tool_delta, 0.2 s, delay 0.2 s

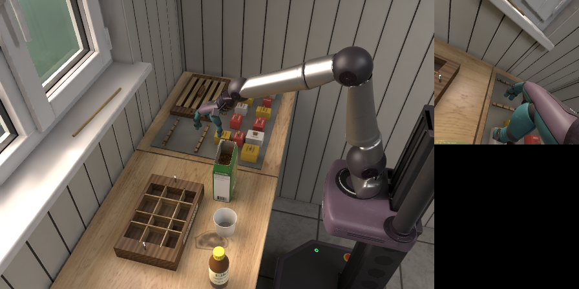R -35 879 1000, 0 100 0, -84 0 54, 73, tips 15 2 125, 24 90 126, 7 90 125, -10 40 66, -21 39 59. Base. Camera 1052, 0 69 72, 100 1 0

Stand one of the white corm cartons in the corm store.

R421476534500499467501t500500500i500499500m500500500r500500499l500501500
